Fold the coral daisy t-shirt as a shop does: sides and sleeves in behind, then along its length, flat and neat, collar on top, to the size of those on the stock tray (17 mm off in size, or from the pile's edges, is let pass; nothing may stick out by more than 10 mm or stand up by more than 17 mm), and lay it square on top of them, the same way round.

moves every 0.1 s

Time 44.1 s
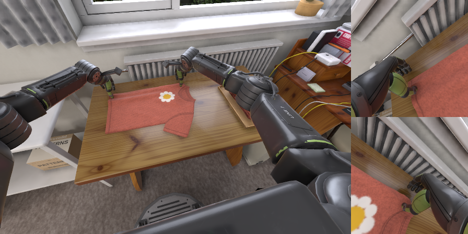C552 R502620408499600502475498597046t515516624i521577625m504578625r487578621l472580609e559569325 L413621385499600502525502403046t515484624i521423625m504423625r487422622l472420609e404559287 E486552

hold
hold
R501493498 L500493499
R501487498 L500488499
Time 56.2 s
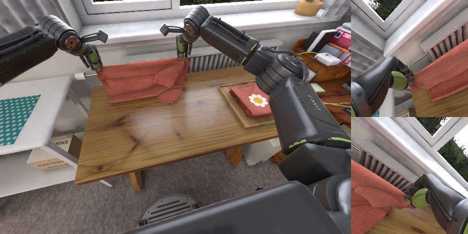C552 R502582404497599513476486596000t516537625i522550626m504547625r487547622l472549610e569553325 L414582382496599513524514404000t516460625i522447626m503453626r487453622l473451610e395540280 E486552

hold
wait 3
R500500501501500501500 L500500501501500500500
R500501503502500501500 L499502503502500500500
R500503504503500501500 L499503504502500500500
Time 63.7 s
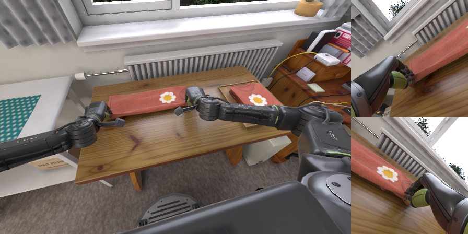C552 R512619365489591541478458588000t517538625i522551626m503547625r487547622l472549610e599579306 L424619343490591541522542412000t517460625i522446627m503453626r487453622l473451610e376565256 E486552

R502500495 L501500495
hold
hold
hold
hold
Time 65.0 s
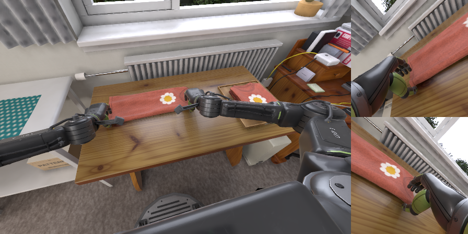C552 R513620362492595530477470592048t515515624i521578625m504577625r487577621l473579609e599576307 L425620339492595530523531408048t515485624i521422625m504423625r487424622l472421610e376562256 E486552

R501499497496500499500 L501499497496500499500r500498500
R501499497496500499500 L501499496496500499500t500499500i500501500l500499500
R501499497495500499500 L501499496495500499500
R500499497495500499500 L501499497495500499500
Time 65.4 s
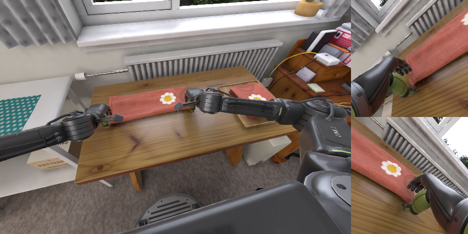C552 R514620360494597523476476594046t515516624i521577625m504577625r488578621l473580609e598575308 L425620338494597523524524406046t515484624i521423625m504422625r487422622l472420609e376560257 E486552

R500500496495500499500 L501499497495500498500
R501499496496500499500 L501499497495500498500
R501499497496500499500 L501499497496500499500
R501498497495500499500 L501499497496500499500
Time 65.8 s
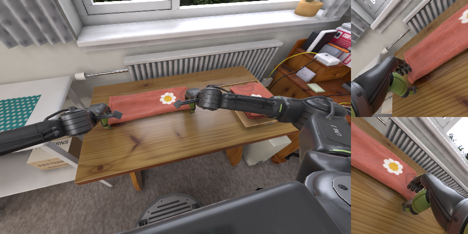C552 R514620359496599516476483596046t515516624i521577625m504577625r488578621l473580609e598574309 L426620337496599516525516404046t515484624i521423625m504422625r487422622l472420609e376558257 E486552

R501495496 L501496496496500500500
R501491496498500499500 L501491496
R501487496498500499500 L501487495498501499500
R500484496497500500500 L500485495497500499500
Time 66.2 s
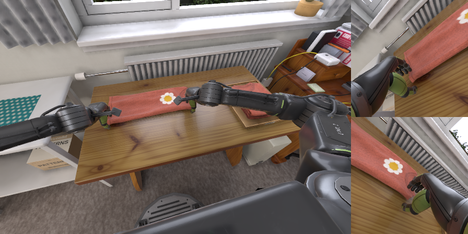C552 R514617357497599512476488596046t515516624i521577625m504577625r488578621l473580609e598572309 L426617335497599512524512404046t515484624i521423625m504422625r487422622l472420609e376556257 E486552

R500483496497500500500 L500483496497500499500
R500482497497500499500e499496503 L501481497497500500500e500487500
R501482498497500499500e499489504 L501482497497500500500e500487501
R500483498e499487504 L501483498
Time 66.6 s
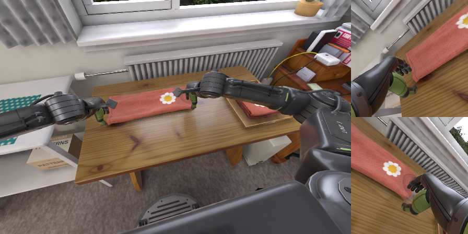C552 R515610356498600507475493597046t515516624i521577625m504577625r488578621l473580609e597568311 L426609334498600507525507403046t515484624i521423625m504422625r487422622l472420609e375551257 E486552

R500484499498500500500 L500485499498500499500
R500488499 L500488498
R500493499 L500493499
R500497499 L500497499
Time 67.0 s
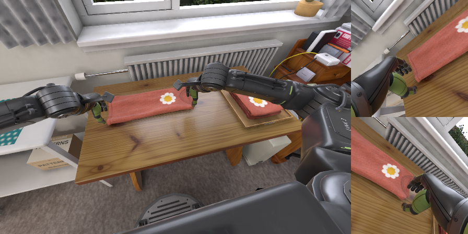C552 R515605356498600505475495597046t515516624i521577625m504577625r488578621l473580609e597566312 L427605333499600505525505403046t515484624i521423625m504422625r487422622l472420609e375549257 E486552

hold
hold
B500500499
B502504492
B504510479
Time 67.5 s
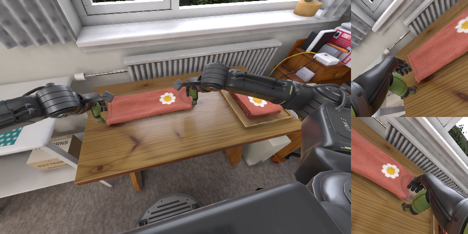C552 R514605356498600505475494597046t515516624i521577625m504577625r488578621l473580609e597566312 L426605334499600505525506403046t515484624i521423625m504422625r487422622l472420609e375549257 E486552

B507516464
B510522451
B513527440
B515531432
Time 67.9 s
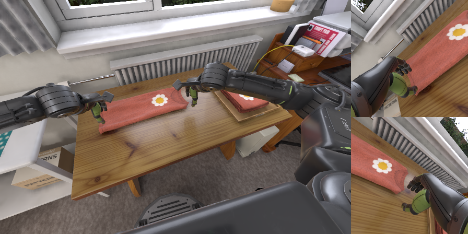C552 R514605356498600505475495597046t515516624i521577625m504577625r488578621l473580609e597566312 L426605334499600505525506403046t515484624i521423625m504422625r487422622l472420609e375549257 E486552

B515532430
B515531430
B515529433
B513527439
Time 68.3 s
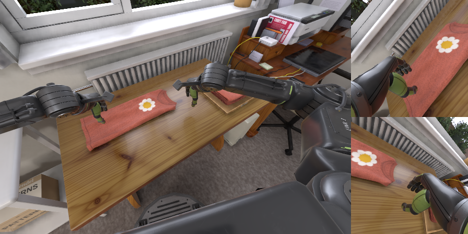C552 R515605356499600505475495597046t515516624i521577625m504577625r488578621l473580609e598566310 L427605334499600505525505403046t515484624i521423625m504422625r487422622l472420609e375549260 E486552

B511523449
B508517462
B505510477
hold
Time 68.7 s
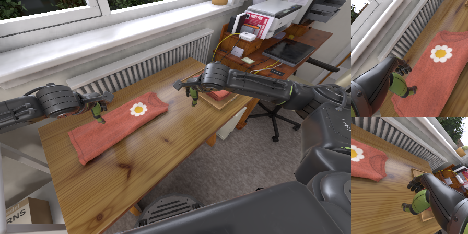C552 R515605356499600505475495597046t515516624i521577625m504577625r488578621l473580609e598566311 L427605333499600505525505403046t515484624i521423625m504422625r487422622l472420609e376549257 E486552

hold
hold
hold
hold
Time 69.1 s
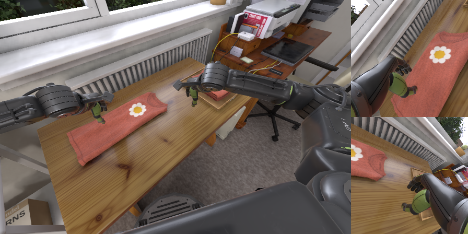C552 R515605356498600505475494597046t515516624i521577625m504577625r488578621l473580609e597566312 L426605333499600505525506403046t515484624i521423625m504422625r487422622l472420609e375549257 E486552

R496499497500501500500t500496500i500504500m500504500r500504500l500504500 L499499501500502500500t500504500i500496500m500496500r500496500l500496500
R493498493500503501500 L499499502500504499500
R491497491500504501500 L499499503500505499500
R490497491501505501500 L499499503500506499500
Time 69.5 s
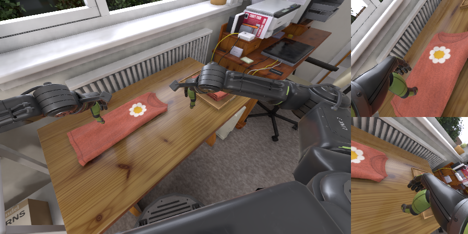C552 R512605354498600505479495598053t515513624i521581625m504581625r488582621l473583609e595566313 L426605335500600505520505402053t515487624i521419625m504419625r487418622l472416609e375549256 E486552

R488497491501505501500 L499499503500507499500
R486498490500506501500 L498499504500507498500
R485498489500506502500 L498499505499508498500
R485498489500507502500 L498499505499508498500
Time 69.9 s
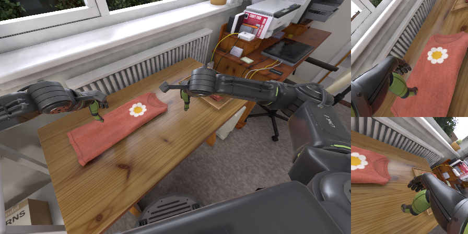C552 R506604350496600506488493599054t515512624i521581625m504581625r488582621l473583609e589568316 L425605337503600504509504400054t515487624i521419625m504419625r487418622l472416609e374549254 E486552

R484497489500507501500 L499499505500509498500
R483497488500507501500 L499499505500510498500
R482498488500508502500 L498499506500510498500
R481499488500508502500e473503509 L499499506500510498500
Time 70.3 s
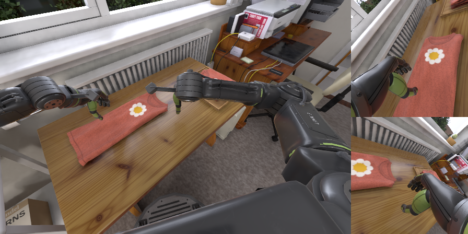C552 R499603345494600507500493600054t515512624i521581625m504581625r488582621l473583609e579570320 L425605339506600503495504400054t515487624i521419625m504419625r487418622l472416609e374550253 E486552

R480499489500508502500e472501509 L500499506500510498500
R480498489500509502500e471497509 L500499506500511498500
R480498489500509502500e472491509 L500499506500511498500
R479498489500509502500e471489508 L500499506500512498500
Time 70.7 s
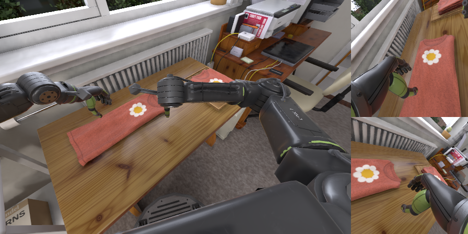C552 R490603340492599508513494599054t515512624i521581625m504581625r488582621l473583609e566569324 L424605342510600502479504402054t515487624i521419625m504419625r487418622l472416609e374550254 E486552

R479499489500509502500e472490507 L500499505499512497500
R479499489500509502500e469490505 L500499506499512497500
R480498490501509502500e471489504 L500499506500512498500
R480498491500509503500e471489502 L501499505500511498500
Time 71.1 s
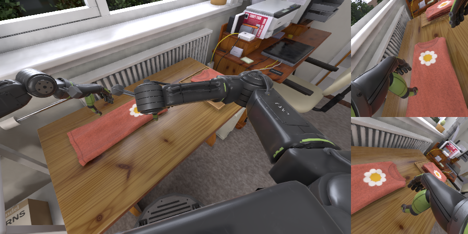C552 R481603336490599509527494596054t515512624i521581625m504581625r488582621l473583609e553564326 L424605345513599499462504408054t515487624i521419625m504419625r487418622l472416609e375552256 E486552

R480499491500509503500e472490501 L502499505500511498500
R480499492501509502500e472489500 L502499505500512498500
R481500492501509502500e473487499 L502500505499511498500
R481500492500509502500e471486497 L501500505499510498500
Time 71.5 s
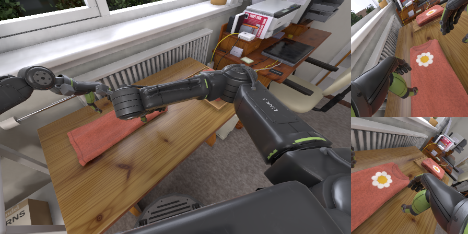C552 R472603332488599512540494591054t515512624i521581625m504581625r488582621l473583609e540559326 L424605348516599496447505415054t515487624i521419625m504419625r487418622l472416609e378554260 E486552

R481502493500508502500e473489496 L502501505499510498500
R481503494501508502500e475493495 L502501505499510498500
R482504495501508501500e473494493 L502503505499509499500
R482505496501508501500e476495493 L502504505499508499500
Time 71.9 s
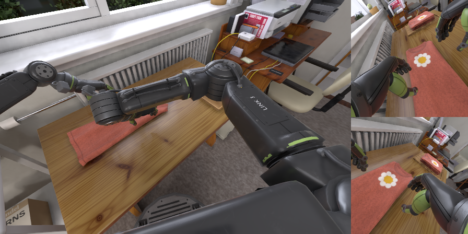C552 R463605330488598514552494585054t515512624i521581625m504581625r488582621l473583609e529556324 L425607350518598492435505424054t515487624i521419625m504419625r487418622l472416609e381557265 E486552

R483507497501507502500e479498493 L502504504499508499500
R484507497501507502500 L503505503499508499500
R485506498501506501500 L503503503500507499500
R486506498501506501500 L503504503499506499500
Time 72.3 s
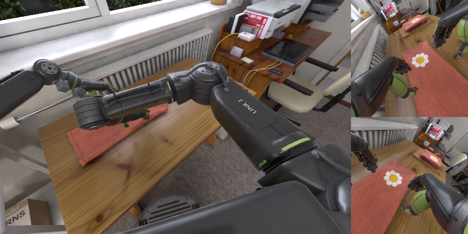C552 R455608329487598517561494579054t515512624i521581625m504581625r488582621l473583609e519556320 L425609352518598489427506432054t515487624i521419625m504419625r487418622l472416609e385560270 E486552

R488506498501506501500 L502504503499506499500
R489505498501505501500 L502503502499505500500
R491504499501504501500 L503502501500505500500
R493503499500503501500 L502502501500504500500
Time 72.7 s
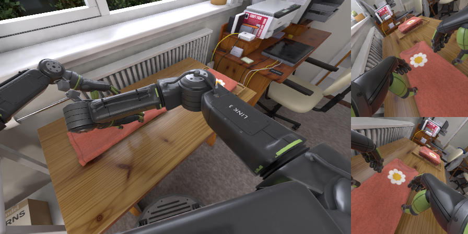C552 R450611328488597519567494574054t515512624i521581625m504581625r488582621l473583609e513559317 L426611353518597486421506438054t515487624i521419625m504419625r487418622l472416609e389561274 E486552

R496502499500502501500
hold
L501498499500500500500
hold
hold
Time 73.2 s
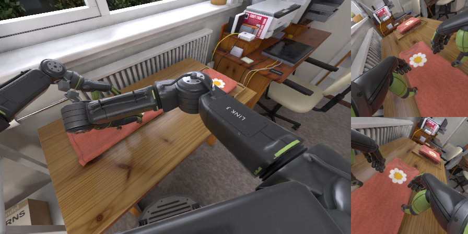C552 R449612328487597519568495573054t515512624i521581625m504581625r488582621l473583609e512559316 L426611353518597485420505440054t515487624i521419625m504419625r487418622l472416609e389561275 E486552

hold
L502499500
R502499500
hold
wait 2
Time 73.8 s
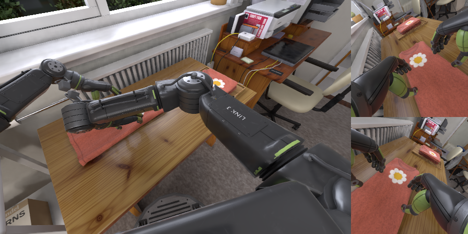C552 R449612328487597519568495573054t515512624i521581625m504581625r488582621l473583609e512559316 L426612354518597485420505440054t515487624i521419625m504419625r487418622l472416609e390562275 E486552

R500502499 L501501499
R499505499 L501505499
R498507498 L500507500
R498508498 L500508500
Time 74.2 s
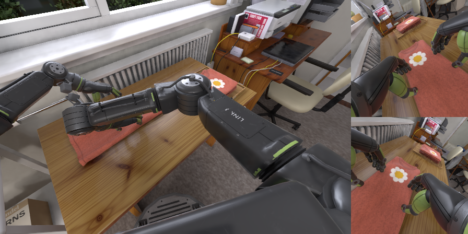C552 R448614328487597519568495573054t515512624i521581625m504581625r488582621l473583609e511561315 L426614354518597485420505440054t515487624i521419625m504419625r487418622l472416609e390563275 E486552

R499510499 L501509499
R499510499 L501510499
R500509499 L500509500
R501508499 L500508500
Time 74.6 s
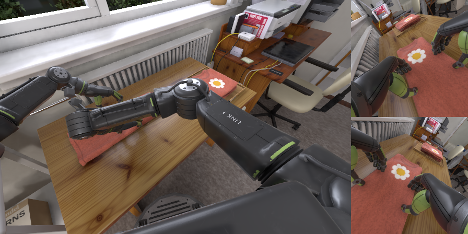C552 R447619328487597519568495573054t515512624i521581625m504581625r488582621l473583609e510563314 L426619354518597485420505440054t515487624i521419625m504419625r487418622l472416609e391565275 E486552

R501508500e500510498 L501507499e502501502
R501507500e499513497 L502506499
R501506499 L501505499
R501504499 L501505499
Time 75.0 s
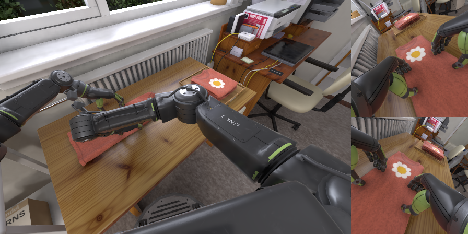C552 R447622328487597519568495573054t515512624i521581625m504581625r488582621l473583609e510567314 L426622354518597485420505440054t515487624i521419625m504419625r487418622l472416609e391566275 E486552

R501503499 L501503500
R501503499 L501502500
R501503500
L501501499
Rm500501500
hold
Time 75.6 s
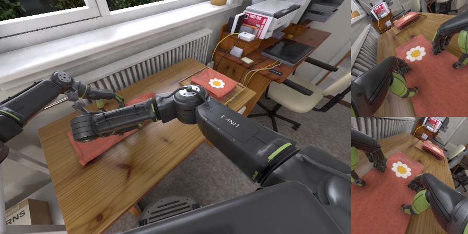C552 R447622328487597519568495573054t515512624i521581625m504581625r488582621l473583609e510568314 L425623354518597485421505440054t516487624i521419625m504419625r487418622l472416609e391567276 E486552

Rt500506500i500495500m500496500r500495500l500494500 Lt499494500i500505500m500505500r500505500l500505500
hold
R501502499i500495500r500495500l500494500 Li500505500m500505500r500505500l500504500
Rt500504500i500495500m500496500r500495500l500494500 Lt499496500i500505500m500505500r500505500l500505500
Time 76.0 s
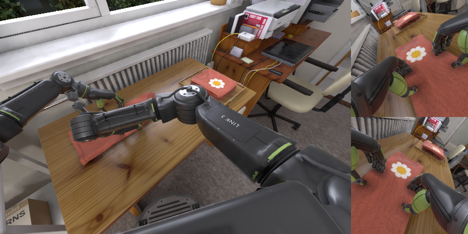C552 R447622328487597519568495573046t515516624i521576625m504578625r488576621l473577609e510568314 L425623354518597485421505440044t516483624i521425625m504424625r487423622l472421609e392567276 E486552

Rt500504500i500495500m500496500r500495500l500494500 Lt499496500i500505500m500505500r500505500
Rt500504500i500496500m500496500r500495500l500494500 Li500505500m500505500r500505500l500505500
Rt499504500i500496500m500496501r500496500l500495500 Lt500496500i500505500m500505500r500505500l500505500
Rt499505500i500496500m500496501r500496500l500495500 Lt500495500i500505500m500505500r500505500l500505500
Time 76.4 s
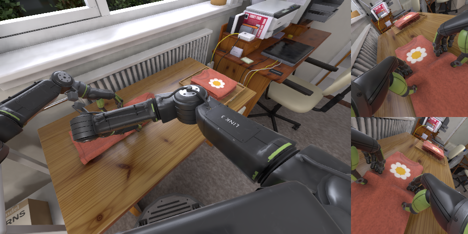C552 R447622328487597519568495573039t516519624i521570625m504575625r488570621l473569609e510568314 L425623354518597485420505440035t516480625i521431625m504430625r487430622l472428609e392567276 E486552

Rt499505500i500496500m500496500r500496500l500495500 Li500505500m500505500r500505500l500505500
R501502500t500505500i500496500m500495500r500496500l500496500 Lt499495500i500505500m500505500r500505500l500505500
Rt500505500i500496500r500496500l500495500 Lt499495500i500505500m500505500r500505500l500505500
Rt500506500i500496500m500496500r500496500l500496500 Lt499494500i500505500m500505500r500506500l500506500
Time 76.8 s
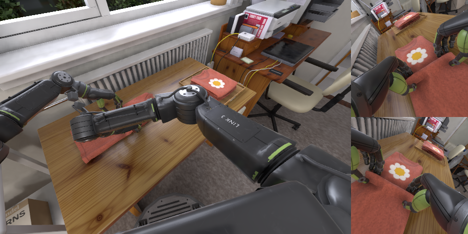C552 R447622328487597519568495573029t516523625i521565625m504570625r488565621l472563609e510568314 L425623354518597485420505440024t515476625i521438626m504435625r487436622l472435609e392567276 E486552

Rt499506500i500496500m500496500r500496500l500496500 Lt499494500i500505500m500505500r500506500l500506500
Rt499506500i500495500m500496501r500496500l500496500 Lt500494500i500506500m500505500r500506500l501506500
Rt499506500i500495500m500496501r500496500l500496500 Lt500493500i500506500m500505500r500506500l501506500
Rt499506499i500495500m500496500r500496500l500496500 Lt500493500i500506500m500505500r500506500l500506500
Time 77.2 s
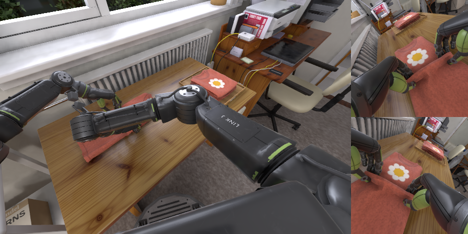C552 R447622328487597519568495573018t515529625i521559625m504566625r488560621l472558609e510568314 L425623354518597485420505440012t516470625i521444626m505441625r487444622l473443609e391567276 E486552

R501502499t500507499i500495500m500495500r500496500l500495500 Lt500492499i500507499m500505500r500506500l500505500
Rt500506500i500494500r500496500l500495500 Lt499492499i500507499m499505500r500506499l500506500
Rt500505500i500494500m500496501r500495500l500495500 Lt499491499i500507498m499505500r500506499l500506500
Rt500507499i500493499m500496500r500495500l500495500 Lt500496499i500506499m500505500
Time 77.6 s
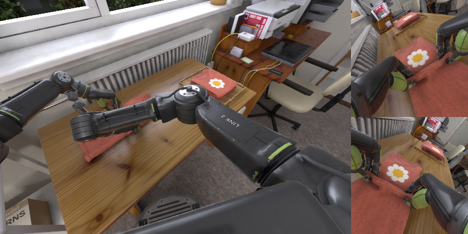C552 R447622328487597519568494573011t515532625i521555626m504562625r488555622l472552609e510568314 L426623354518597485420506440006t515468626i521448626m504446626r487451622l472450610e391567276 E486552

Rt500508499i500492498m500495500r500495500 Li500503499m500506499
Rt500504499i500492498m500495500r500495500l501498500 Lm500507499
Ri500497499m500495500r500495500 Lt500485496i499506497m500503498
Rt500514496i499493497m500498499r500498500l500502500 Lt502469489i498515494m501506496
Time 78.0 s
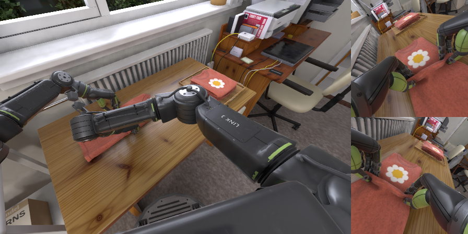C552 R447622328487597519568494573008t516531626i521551626m504558625r487549622l473549609e510568314 L426623354518597486420506440004t515467625i522448626m503449626r487452621l472451609e391567276 E486552

Rt502531488i498485493m500495497l500502500 Lt505456478i497522489m501510494
Rt505545477i497479489m500491495 Lt506454474i497525487m501512493
Rt506548474i497477488m500490496 Li497526487
Lt506454474
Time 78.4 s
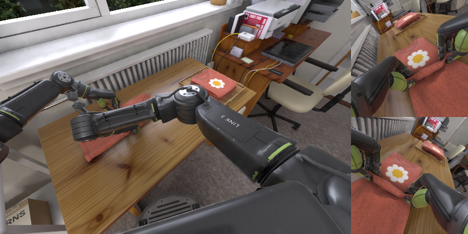C552 R447622328487597519568495573003t516536625i522552626m504557624r487549622l472551609e510568314 L426623354518597485420506440002t515465625i521447626m501448625r487452621l472451609e391567276 E486552

Lm504512494
Rr500499500
R501501499i496474486l500499500 L500500499
R502499499 L501498499m500514493
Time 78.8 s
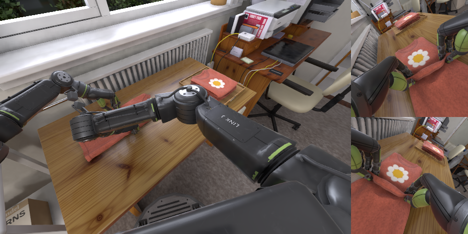C552 R447622328487597519568495573003t516537625i522552626m504557624r487549622l472550609e510568314 L425622354518597485420506440002t516464625i521447626m506447626r487452621l472451609e392566276 E486552

R502496499 L501495499
R502494499m501490495 L501492499
R502491499 L502490500
R502489500 L502488500m504513493
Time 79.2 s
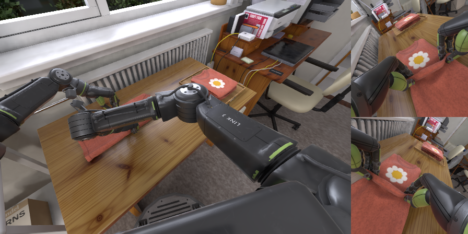C552 R447619328487597519568495573003t516537625i522553626m505557625r487549622l472550609e511567314 L426620354518597485420505440002t515464625i521447626m501448626r487452621l472451609e391565275 E486552

R503487501 L503487501
R504487502 L504487502
R505487503 L505487503
R506486504 L506486504
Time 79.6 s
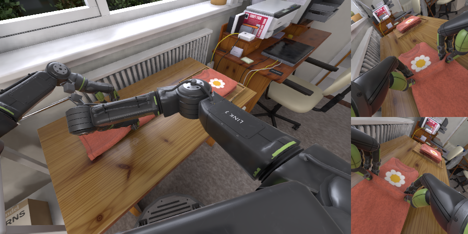C552 R449614329487597519568495573003t516537625i522553626m505557625r487549622l472550609e512564315 L427614355518597485420505440002t516464625i521447626m507447626r487453621l472451609e391563276 E486552

R507485504e505488505 L507486504
R508485504e507484506 L507485504
R508485505e505485505 L507485505
R507485505e505488504 L507485505
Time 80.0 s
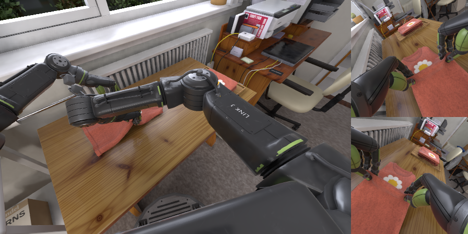C552 R451609331487597519568495573003t516537625i522553626m505557625r487549622l472550609e515559318 L429609357518597485421505440002t516464625i521447626m507447626r487453621l472451609e393560278 E486552

R507485504e506488504 L507485504
R507485504e507488504 L507485504
R506485504e505488503 L507486504
R506486504e506488503 L507485504
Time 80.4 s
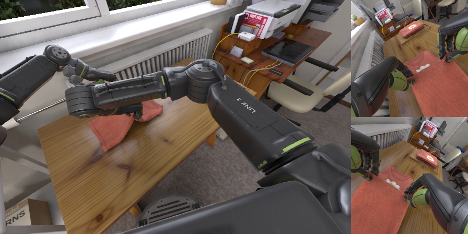C552 R454602334487597519568495573003t516537625i522553626m505557625r487549622l472550609e518553319 L432602360518597485421506440002t516464625i521447626m507447626r487453621l472451609e395557281 E486552

R506487504e506491503 L506486504
R506487503 L506487504
R506488503e505491502 L506488503
R506489503e506489502 L506489502
